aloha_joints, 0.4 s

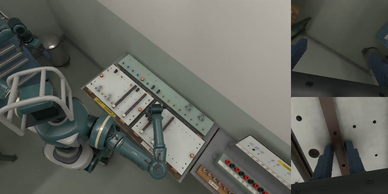R joints 86 108 -82 131 -88 93 45, 258 -433 5, 0 -3 -100, -37 -93 3, 24. L joints -1 121 22 110 127 -96 29, 339 362 195, 0 0 -100, 0 100 0, 110. Torso joints 253. Base. Camera -59 -402 1047, 40 6 -91, 34 -94 9
[-0.012, 2.118, 0.379, 1.924, 2.210, -1.677, 0.499, 1.00, 1.500, 1.878, -1.431, 2.295, -1.536, 1.623, 0.794, 0.22, 0.253, 0.000, 0.000, 0.000]

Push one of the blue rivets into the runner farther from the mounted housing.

[-0.015, 2.118, 0.379, 1.923, 2.210, -1.676, 0.498, 1.00, 1.527, 1.760, -1.325, 2.270, -1.458, 1.737, 0.875, 0.22, 0.253, 0.000, 0.000, 0.000]
